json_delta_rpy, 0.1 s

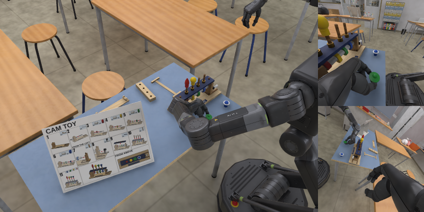R 530 -307 1054, -8 3 -100, 38 93 0, 24, tips 15 27 124, 24 66 126, 6 66 126, -10 40 66, -22 40 60. L 374 192 781, -56 -31 -77, -48 88 0, 7, tips 16 -30 124, 15 -61 125, 6 -44 69, -10 -40 61, -21 -39 55. Base. Camera -193 1036 1878, 52 -47 -72, -67 -74 0

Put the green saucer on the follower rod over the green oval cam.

{"left": {"grip": 0.00}}
